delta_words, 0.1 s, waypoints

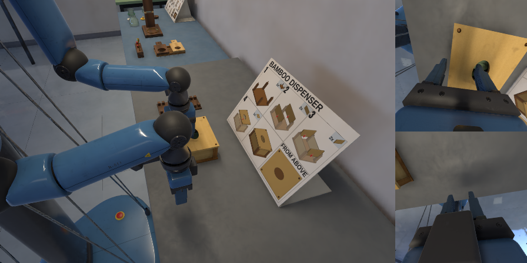R -48 536 332, 0 100 0, 29 0 -96, 36. L -58 583 591, 0 100 -1, 96 0 26, 66. Base. Camera 657, 0 69 72, 100 0 0

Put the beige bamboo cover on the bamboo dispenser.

R right 0 L up 2 tipaway 0 B501500500
